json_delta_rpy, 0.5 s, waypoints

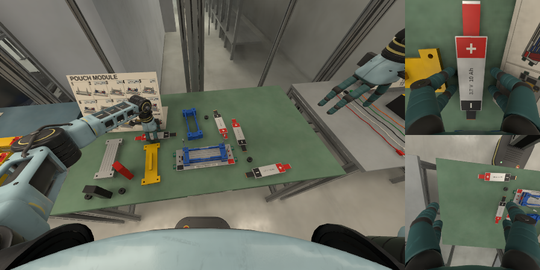R 449 -440 340, 0 0 -100, -25 97 0, 112, tips 19 -66 131, 19 66 131, -19 66 131, -19 -66 131. L 556 260 14, 0 0 -100, 99 13 0, 60, tips 19 38 131, 19 -38 131, -19 -38 131, -19 38 131. Base. Head 0 54. Camera 127 -1 621, 58 0 -81, 0 -100 0

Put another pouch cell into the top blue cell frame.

{"right": {"position": {"x": 0.1, "y": -0.2, "z": -0.2}, "rotation": {"roll": 0.5, "pitch": 0.0, "yaw": 0.5}, "thumb": {"thumb_x": 0.0, "thumb_y": 0.2, "thumb_z": 0.1}, "index": {"index_x": 0.0, "index_y": -0.3, "index_z": 0.1}, "middle": {"middle_x": 0.0, "middle_y": -0.3, "middle_z": 0.1}, "ring": {"ring_x": 0.0, "ring_y": 0.4, "ring_z": 0.1}}, "left": {"position": {"x": 0.0, "y": 0.1, "z": -0.3}, "rotation": {"roll": -0.7, "pitch": 0.2, "yaw": -0.3}, "grip": 0.37, "thumb": {"thumb_x": 0.0, "thumb_y": -9.6, "thumb_z": 0.0}, "index": {"index_x": 0.0, "index_y": 9.1, "index_z": 0.0}, "middle": {"middle_x": 0.0, "middle_y": 8.5, "middle_z": 0.0}, "ring": {"ring_x": 0.0, "ring_y": -8.8, "ring_z": 0.0}}, "base": {"forward": -0.2, "left": -0.2, "turn_left": 0.0}}
